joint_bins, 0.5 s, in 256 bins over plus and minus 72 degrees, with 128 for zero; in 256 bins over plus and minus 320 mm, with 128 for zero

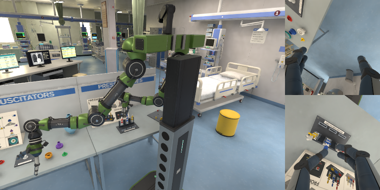R joints -36 14 83 -40 -104 -84, 489 -10 933, 0 0 -100, -38 93 0, 22, tips 0 -20 145, 12 19 146, -12 19 146. L joints 63 33 61 -27 -97 -37, 320 820 987, 18 44 -88, -89 -30 -34, 126, tips 0 75 145, 12 -73 147, -12 -73 147. Torso joints 771. Base. Camera -603 794 1717, 67 -63 -39, -68 -73 2

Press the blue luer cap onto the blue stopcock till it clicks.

128 128 124 129 131 130 45 128 128 128 128 128 128 128 128 128 128 128 128 128 128 128 255 128 128 128 128 128 128 128 128 128 128 128 128 128
